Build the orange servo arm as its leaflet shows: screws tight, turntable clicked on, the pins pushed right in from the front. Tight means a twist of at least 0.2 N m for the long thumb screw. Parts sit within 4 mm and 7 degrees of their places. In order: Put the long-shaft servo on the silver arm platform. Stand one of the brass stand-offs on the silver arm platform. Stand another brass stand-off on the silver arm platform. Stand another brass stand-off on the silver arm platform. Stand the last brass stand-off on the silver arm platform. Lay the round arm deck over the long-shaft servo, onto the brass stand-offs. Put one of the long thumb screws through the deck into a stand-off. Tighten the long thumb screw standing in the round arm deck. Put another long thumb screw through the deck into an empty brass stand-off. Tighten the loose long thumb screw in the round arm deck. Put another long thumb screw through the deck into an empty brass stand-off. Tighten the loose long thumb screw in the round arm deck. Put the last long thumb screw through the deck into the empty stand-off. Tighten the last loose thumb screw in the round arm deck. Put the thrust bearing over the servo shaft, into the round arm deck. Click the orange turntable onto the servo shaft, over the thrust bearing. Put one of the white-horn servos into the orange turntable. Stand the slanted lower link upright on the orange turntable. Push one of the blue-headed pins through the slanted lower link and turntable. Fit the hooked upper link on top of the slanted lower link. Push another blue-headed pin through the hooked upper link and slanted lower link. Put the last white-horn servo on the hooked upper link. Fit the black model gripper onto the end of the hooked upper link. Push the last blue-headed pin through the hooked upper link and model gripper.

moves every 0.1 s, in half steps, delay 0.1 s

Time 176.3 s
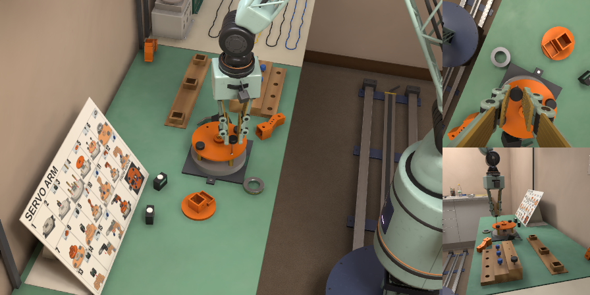C545 R518797561501600502401501489024e582616549

R500522500
R501536498
R501542498
R500538500
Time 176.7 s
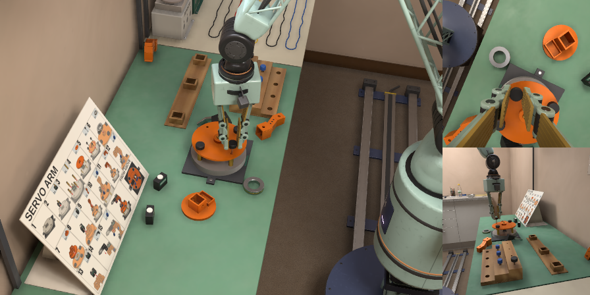C545 R518804561501600502401501490024e577619550

R499528502
R500516500
R500510500
hold
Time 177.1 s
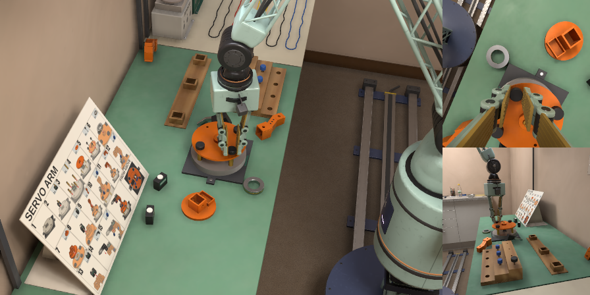C545 R517808561501600502401501490024e573621550

hold
R501506498500534500500
R501506498502568501500
R501506498501580503500
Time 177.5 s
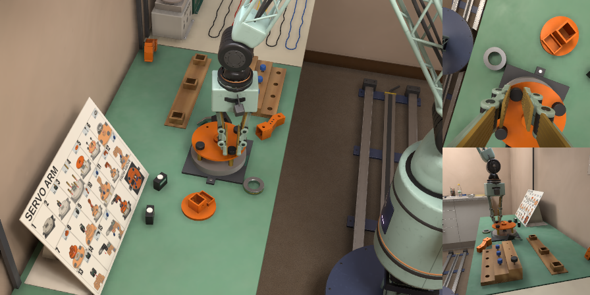C545 R517808561502600502401501515024e573621550

R501506498501582503500
R502506501499584502500
R502506501502582501500
R502506501502582501500
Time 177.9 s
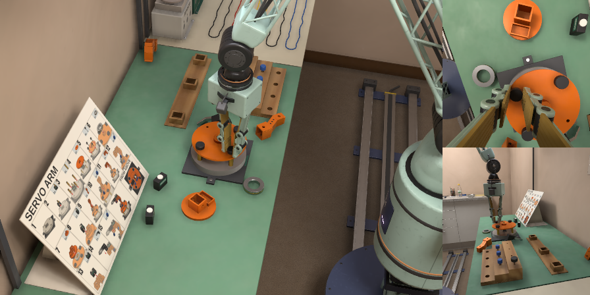C545 R517808561501600501428500569024e573621550

R503506499502582501500
R503506499501580503500
R503506499502578501500
R503506499502578501500
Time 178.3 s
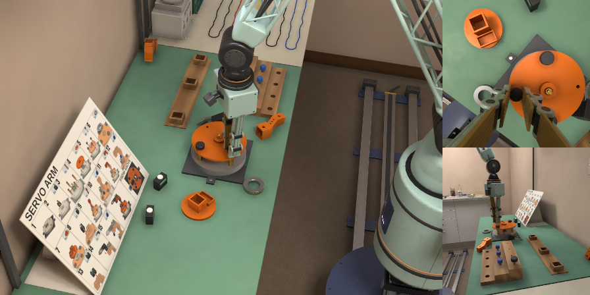C545 R517808561501600501480499598024e573621551

R503506499502580501500
R503506499502580501500
R504504498503580499500
R504504498503580499500
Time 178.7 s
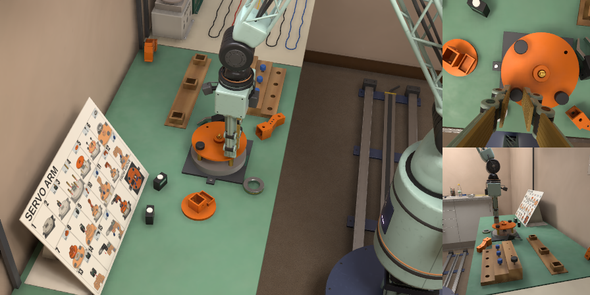C545 R517809561501600501539498592024e573621550

R504504498502578501500
R503504499500578500500
R503504499500580500500
R503504499500580500500
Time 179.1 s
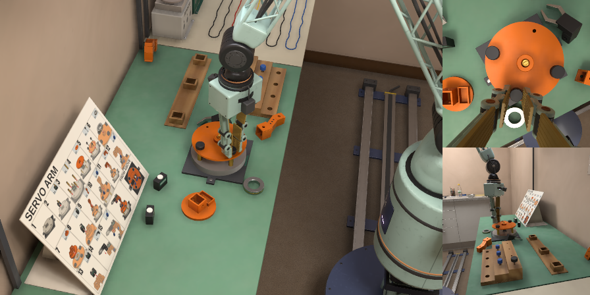C545 R517809561501600502584498554024e573621550

R503506499502578501500
R501504498502580501500
R501504498502580501500
R501504498499578502500
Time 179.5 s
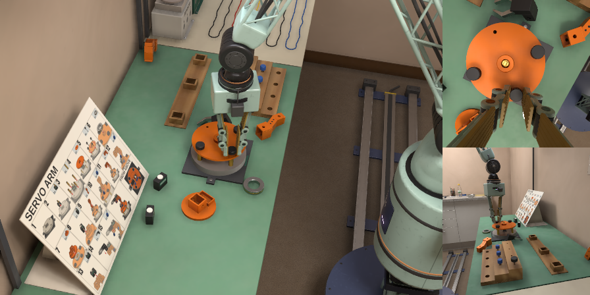C545 R517809561502600503600499496024e573621550

R503504499499580502500
R503504499501580503500
R503504499502580501500
R503504499502580501500
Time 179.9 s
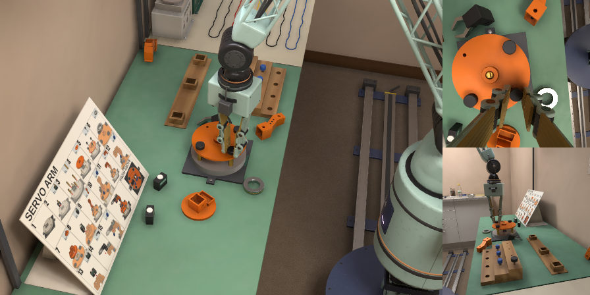C545 R517809561501600502580500441024e573621550

R503504499502582501500
R503504499501582503500
R503504499501582503514
R503504499502570501509
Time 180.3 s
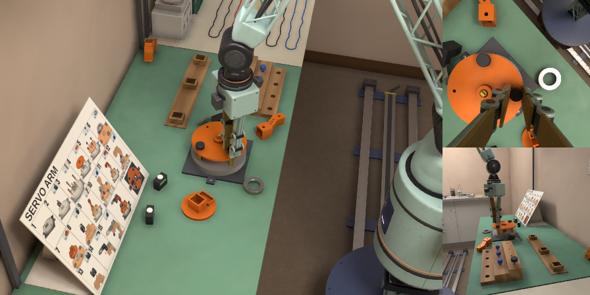C545 R517809561501600501531501405024e573621551

R503504499503550499500
R503504499502528501500
hold
R500498500500502500500
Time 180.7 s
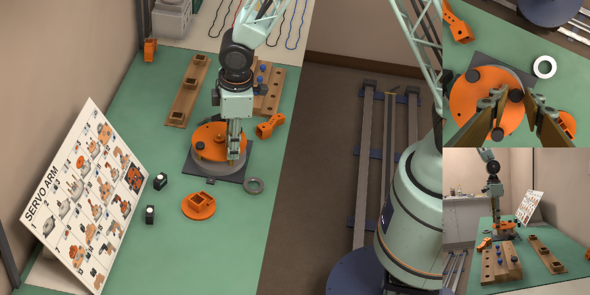C545 R518809561501600502507502400034e573621550

R500500500
hold
hold
R500500500500494500500
R500500500500466500500
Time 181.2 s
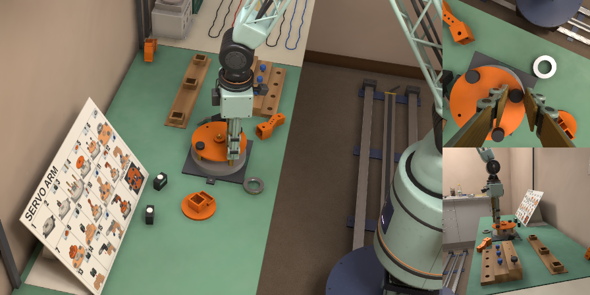C545 R518809561501600502507502400034e573621550

R499500502498434499500
R499500502498420499500
R500500500498420499500
R501498498498420499500
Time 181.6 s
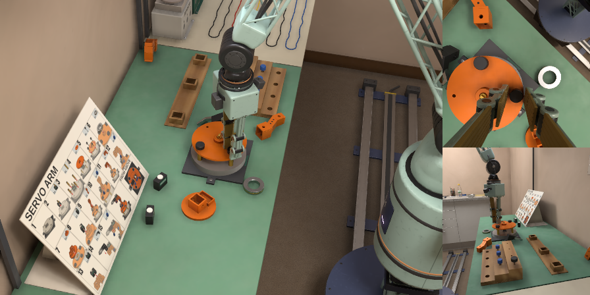C545 R517809562501600501553501415034e573621551

R500500500501420498500
R498500499501420498500
R498500499498420499500
R500500500498420499500
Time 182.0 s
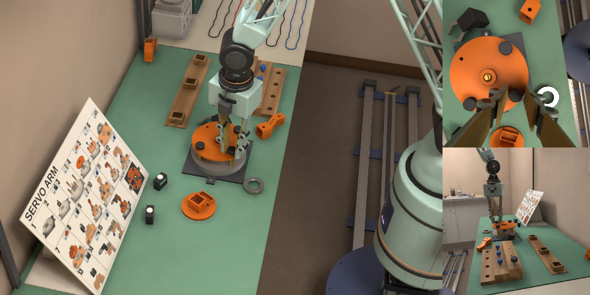C545 R517809561501600502592500462034e573621550

R502500501498420499500
R500500500499420497500
R500500500499420497500
R500502500498420499500
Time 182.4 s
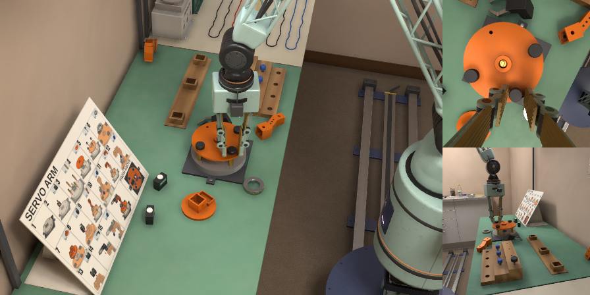C545 R517809561501600502598498522034e573621550

R502500501498420499500
R500500500498420499500
R498500499500420500500
R500500500500420500500
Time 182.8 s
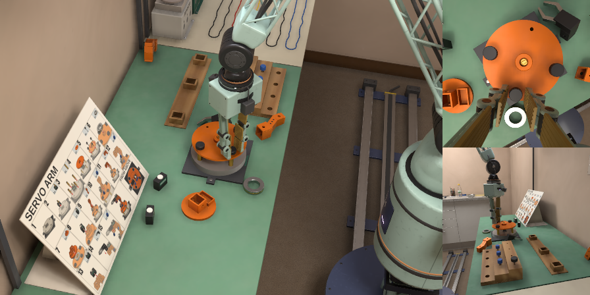C545 R517809561501600501567498574034e573621550

R501500498498420499500
R500500500499422497500
R500500500499422497500
R500500500498420499500
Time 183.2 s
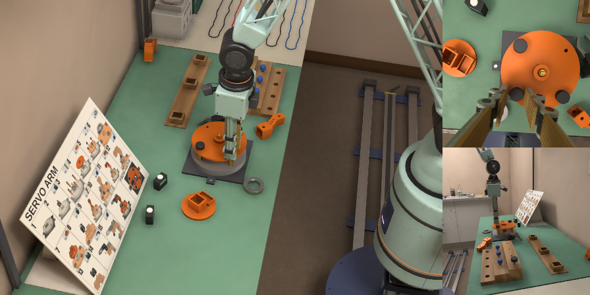C545 R517809561501600502512498599034e573621550

R499502502498420499500
R500500500500420500500
R500500500500420500500
R500498500498420499500
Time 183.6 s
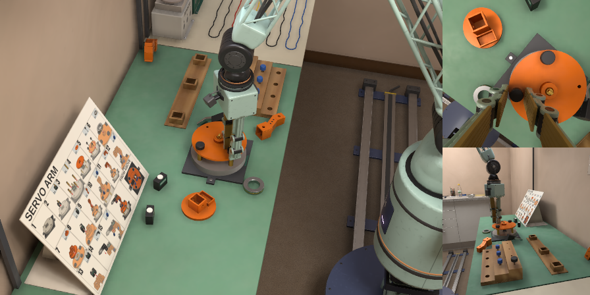C545 R517809561501600502453499588034e573621550

R500500500499420497500
R500500500499420497500
R500500500498420499500
R500500500498420499500
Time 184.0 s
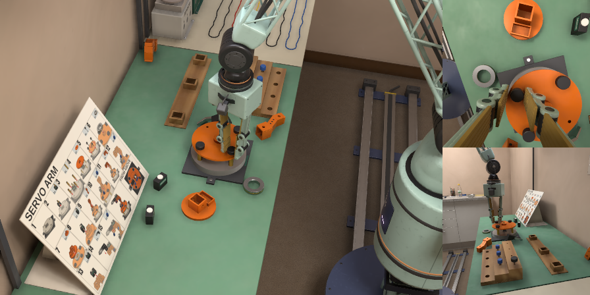C545 R517809561502600502410501544034e573622550

R501500498500420500500
R500500500500420500500
R499500502498420499500
R499500502498420499500
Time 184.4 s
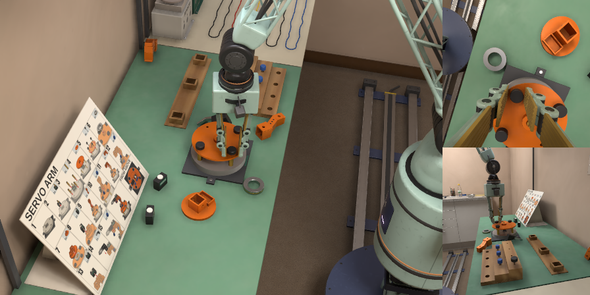C545 R518809561501600502401501484034e573621550

R500502500498420499500
R503500499498420499500
R500500500501420498500
R500498500501420498480
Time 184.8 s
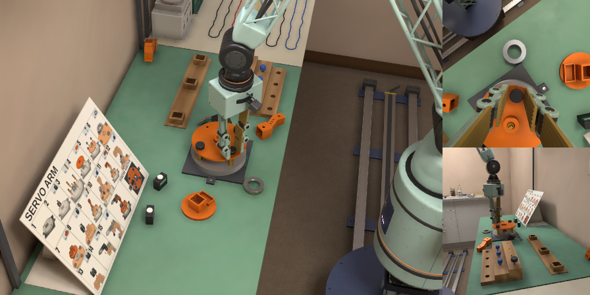C545 R518809561501600501428502430034e573621550

R498500499498434499500
R500500500498454499500
R500500500500474500500
R500500500500490500500
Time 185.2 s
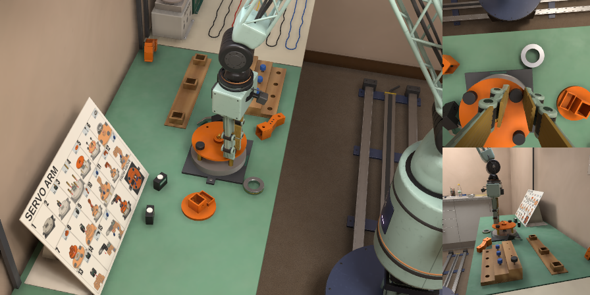C545 R518809561501600501465502406025e573621550

hold
hold
hold
hold
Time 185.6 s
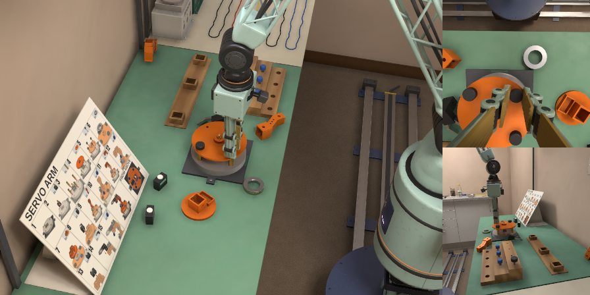C545 R518809561501600502467502406024e573621550

R500500500500534500500
R500500500502568501500
R500500500502580501500
R500500500502580501500
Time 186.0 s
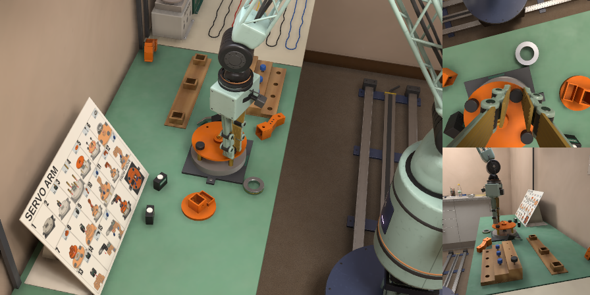C545 R518809561501600501432502426024e573621550

R500500500502580501500
R499500502502580501500
R499500502502580501500
R499500502502580501500
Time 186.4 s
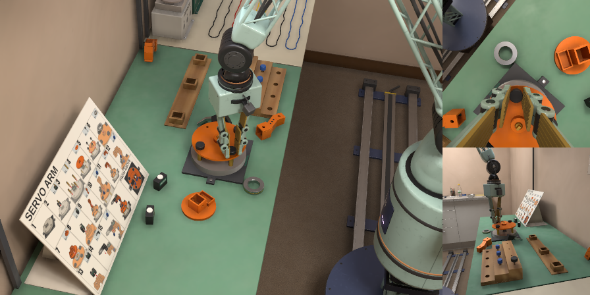C545 R517809561502600501402502479024e572622551

R502500501503580502500
R502500501503580502500
R502500501501580503500
R502500501501580503500
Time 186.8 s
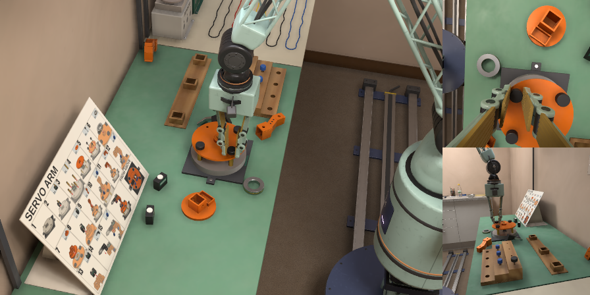C545 R517809561501600501408501539024e572622550

R503498502502580501500
R503500502504580500500
R503500502502580501500
R503500499502580501500
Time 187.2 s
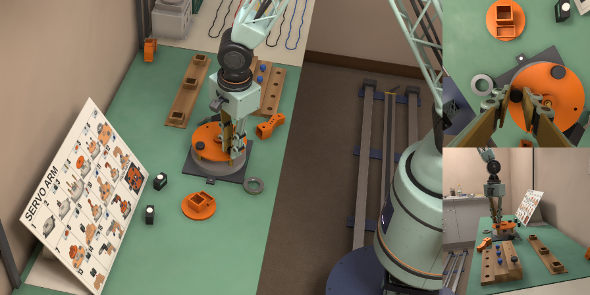C545 R517809561501600501448500585024e572622551

R504498500502580501500
R504498500502580501500
R504500500502580501500
R504500500503580499500
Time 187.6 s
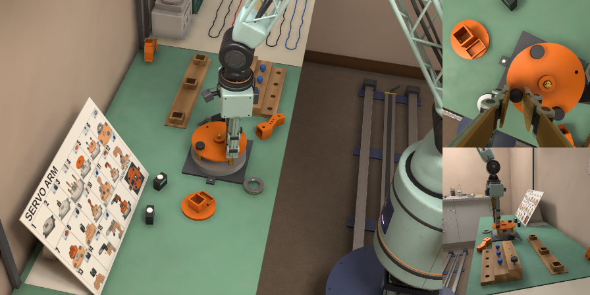C545 R517809561500600501507499600024e573621551

R504500500503580499500
R503500499503580499500
R503500499503580499500
R503500499501580498500
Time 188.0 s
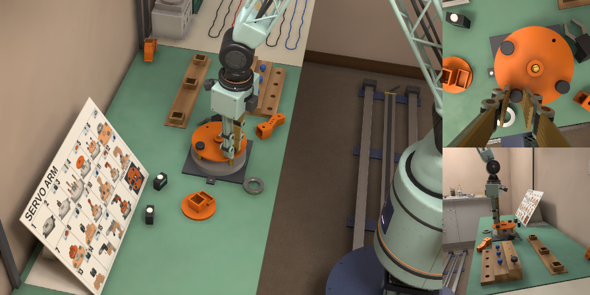C545 R517809561500600501563499578024e573621551

R503500499503580499500
R504500498503580499500
R504500498500580500500
R502498497498580499500
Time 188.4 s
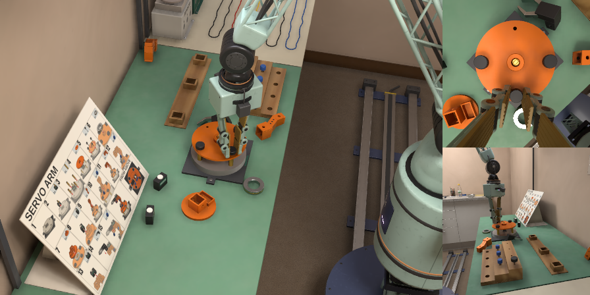C545 R517809561501600502596499527024e573621550

R502498497500580500500
R501498498502580501500
R501498498499580502500
R501498498499580502500
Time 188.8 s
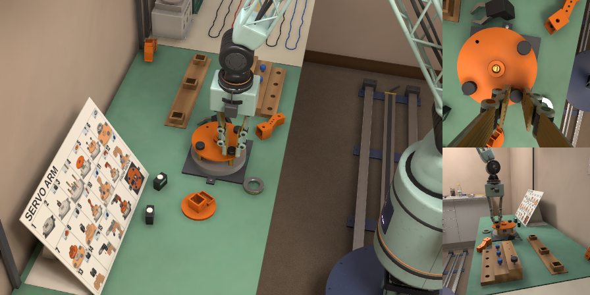C545 R517809562501600502594499466024e573622551

R501498498502580501500
R501498498502580501500
R501498498499580502500
R501498498501580503500
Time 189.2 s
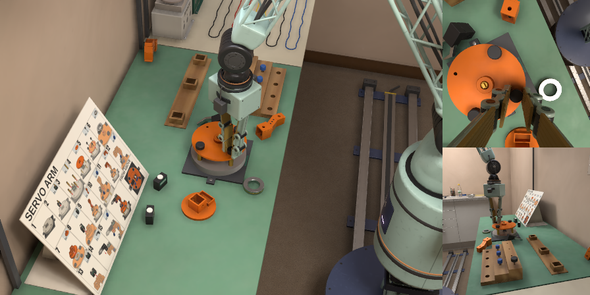C545 R517810562502600501557500418024e572622551

R501498498502580501515
R501498498502566501509
R499498497501546503500
R499498497501526503500
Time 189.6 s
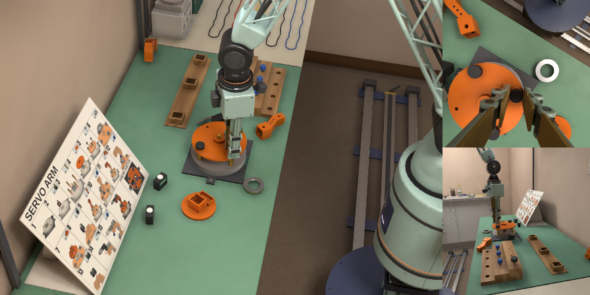C545 R517809561501600502511501401033e573622550

R500500500500510500500
hold
hold
hold
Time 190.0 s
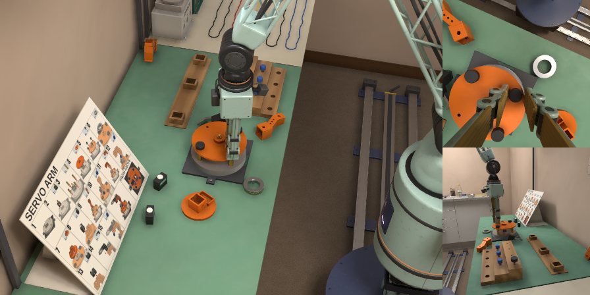C545 R517809561501600502507501400033e572622550

hold
R500500500500466500500
R500500500498432499500
R500500500498418499500
R500500500498418499500
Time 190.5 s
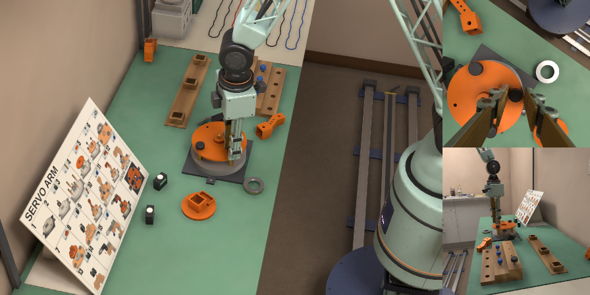C545 R517809561501600501539501408033e573622550

R502500501500420500500
R502500501500420500500
R501500498499420497500
R500500500499420497500
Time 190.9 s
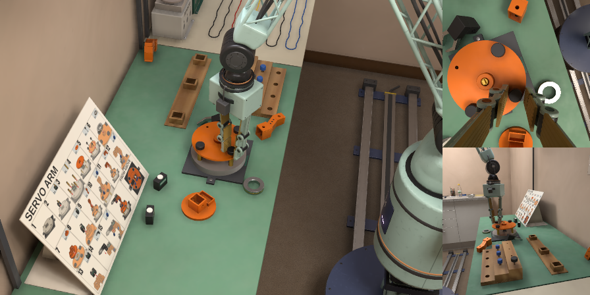C545 R517809561501600502585500448033e573621550

R499500502499420497500
R502500501498420499500
R500500500498420499500
R502500501498420499500
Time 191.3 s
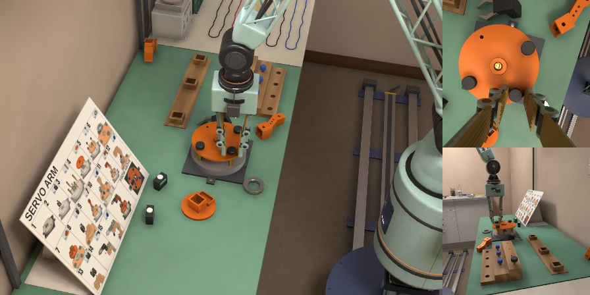C545 R517810561501600501600499507033e573621550

R499500502498422499500
R499500502500420500500
R500500500500420500500
R500500500499420497500
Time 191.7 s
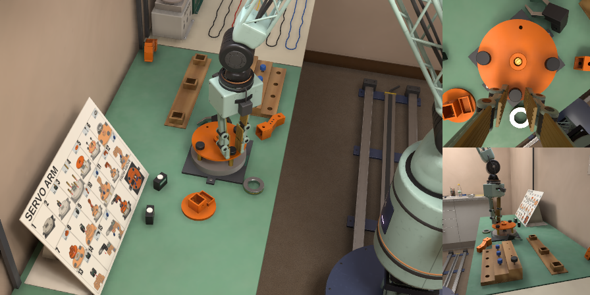C545 R517809561501600502578498563033e573621551

R498500499499420497500
R498500499498420499500
R500500500500420500500
R500500500500420500500
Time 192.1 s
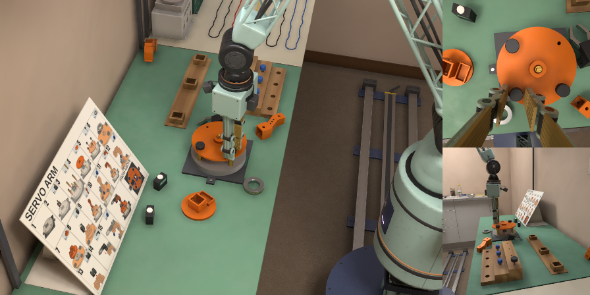C545 R517809561501600501527498596033e573622551

R501500498499420497500
R500500500499420497500
R497500501498420499500
R500500500498420499500
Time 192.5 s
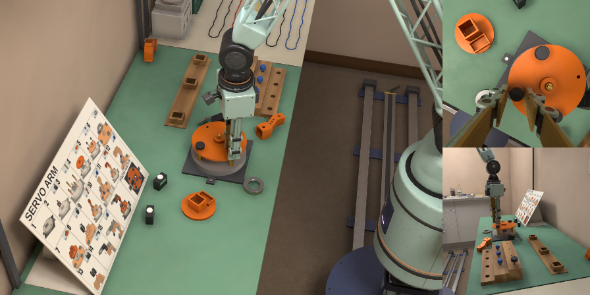C545 R517810561501600502466499594033e572622550

R500500500498420499500
R500500500500420500500
R499500502500420500500
R500500500499422497500
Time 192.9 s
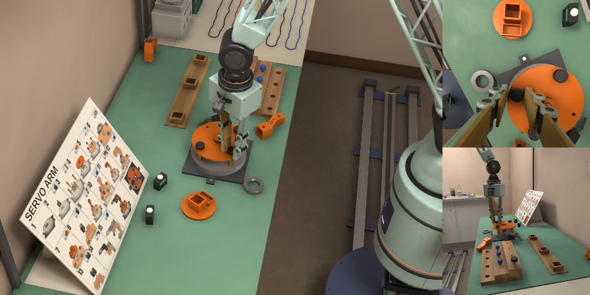C545 R517809561501600502418500557033e573622550

R500500500499422497500
R500498500498420499500
R500498500498420499500
R500500500498420499500
